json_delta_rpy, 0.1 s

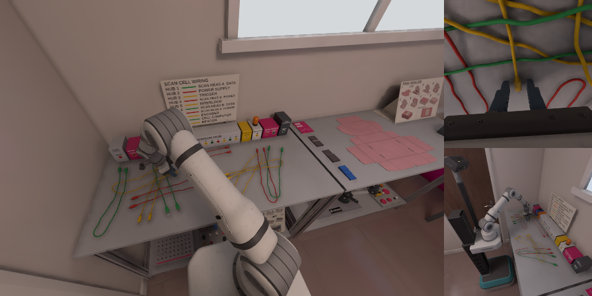R 583 273 18, 7 -33 -94, 98 21 0, 28. Base. Camera 4 132 727, 70 -16 -70, -22 -97 0

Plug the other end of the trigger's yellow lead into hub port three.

{"arm": {"position": {"x": 0.1, "y": 0.0, "z": -0.6}}}
